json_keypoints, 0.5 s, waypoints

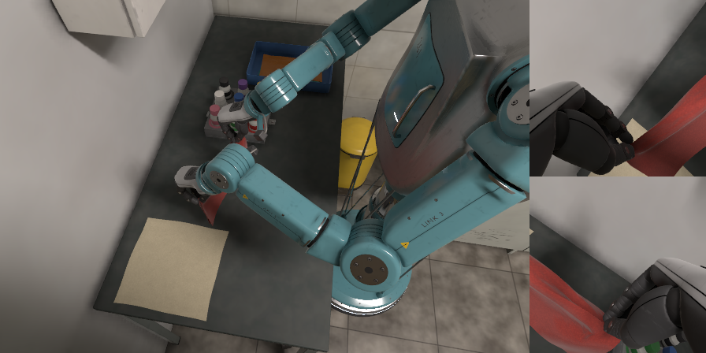R 492 13 195, 0 -2 -100, 96 -27 1, 0, tips 14 43 122, 19 50 125, 4 52 124. L 543 198 195, 1 3 -100, -97 26 -1, 0, tips 15 -39 123, 21 -52 125, 4 -49 123. Base. Camera 335 556 885, 8 -53 -84, -99 -14 0
{"right": {"points": [491.7, 15.4, 314.7, 482.1, 15.5, 194.7, 501.3, 10.1, 194.8], "thumb": [14.2, 42.9, 122.5], "index": [19.4, 50.4, 125.1], "middle": [3.8, 51.6, 124.4]}, "left": {"points": [541.4, 194.4, 315.2, 533.4, 200.5, 195.2, 552.7, 195.3, 195.3], "thumb": [15.3, -38.8, 123.5], "index": [21.1, -51.7, 125.0], "middle": [3.8, -49.0, 122.9]}, "base": [0.0, 0.0, 0.000]}

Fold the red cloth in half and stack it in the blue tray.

{"right": {"points": [426.1, 57.4, 332.9, 416.2, 59.0, 212.9, 434.6, 51.0, 212.9], "thumb": [17.0, 57.8, 116.2], "index": [19.5, 38.4, 119.5], "middle": [4.7, 46.3, 121.7]}, "left": {"points": [500.6, 227.8, 333.7, 493.0, 235.1, 213.7, 511.3, 227.1, 213.8], "thumb": [17.1, -57.8, 115.5], "index": [19.7, -38.1, 119.0], "middle": [4.1, -46.6, 121.8]}, "base": [0.0, -0.1, 0.000]}
